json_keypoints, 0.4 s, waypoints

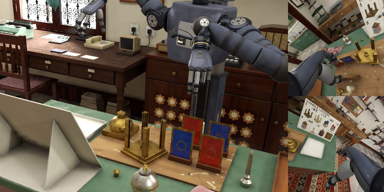R 473 -243 1155, 0 0 -100, 100 0 0, 96, tips 15 -12 123, 21 106 124, 4 106 125, -13 107 122, -28 104 102. L 464 292 1042, 1 0 -100, -82 -58 -1, 43, tips 15 -17 124, 24 -74 125, 6 -76 125, -10 -40 66, -21 -39 60. Base. Camera 1367 899 1433, -68 -63 -37, -69 72 4
{"right": {"points": [473.0, -243.2, 1274.6, 415.2, -243.2, 1154.5, 531.2, -243.2, 1154.7], "thumb": [15.0, -11.9, 123.1], "index": [21.1, 105.6, 124.2], "middle": [4.0, 106.2, 125.3], "ring": [-12.5, 106.7, 121.6], "little": [-28.1, 104.3, 102.2]}, "left": {"points": [463.0, 291.4, 1161.7, 438.2, 273.6, 1041.4, 489.5, 309.8, 1041.9], "thumb": [15.1, -17.3, 124.4], "index": [23.7, -74.5, 125.3], "middle": [5.8, -75.7, 125.3], "ring": [-10.0, -39.9, 66.1], "little": [-21.1, -39.2, 60.2]}, "base": [0.0, 0.0, 0.000]}

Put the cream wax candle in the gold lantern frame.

{"right": {"points": [473.3, -242.9, 1274.5, 415.5, -242.9, 1154.4, 531.5, -242.9, 1154.6]}, "left": {"points": [429.6, 296.0, 1135.6, 412.0, 273.1, 1015.7, 446.6, 318.6, 1015.6], "thumb": [15.1, -18.5, 124.4], "index": [23.7, -73.9, 125.3], "middle": [5.8, -74.6, 125.4], "ring": [-10.0, -39.9, 66.3], "little": [-21.1, -39.2, 59.1]}, "base": [0.0, 0.0, 0.001]}
